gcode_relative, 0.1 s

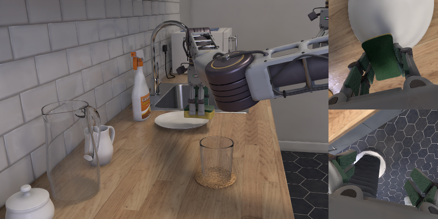R 469 -105 240, 0 0 -100, 0 -100 0, 112. L 673 295 81, 0 0 -100, 63 -78 0, 52. Camera -194 934 399, 83 -48 -29, -51 -86 -4

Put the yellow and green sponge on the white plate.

T2 G91 G1 X15.5 Y3.2 Z-1.5 A0.0 B0.0 C0.0 S49.5
